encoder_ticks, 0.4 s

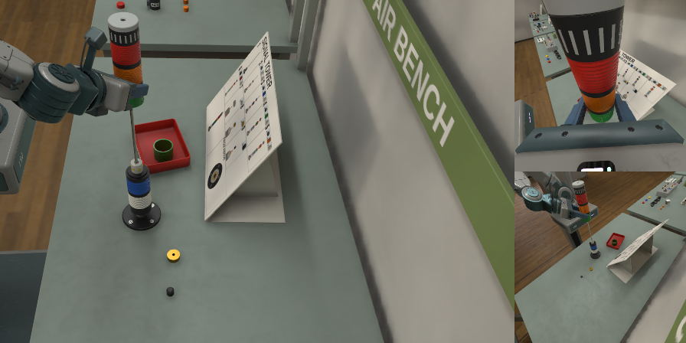R joints 110 35 80 129 33 51 -115, 411 -93 384, 43 75 -50, 87 -50 0, 49. Torso joints 605. Base. Camera 498 -909 1000, 15 68 -72, 99 -12 9
3302,2451,2958,3517,2425,2632,745,49,605,0,0,2048

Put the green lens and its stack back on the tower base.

3268,2475,2912,3531,2417,2600,715,39,605,0,0,2048
